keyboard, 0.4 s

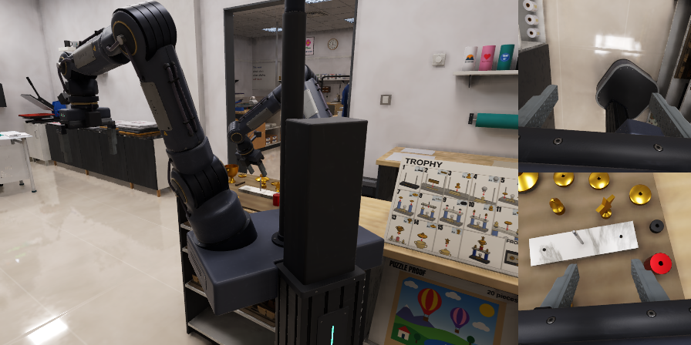R -6 362 1305, 36 84 41, 76 -1 -65, 62. L -451 177 829, 0 100 0, 58 0 82, 110. Base. Camera 1361, 0 27 96, 100 0 0

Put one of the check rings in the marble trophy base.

R> a79 f40 w18 i2 q5 l1
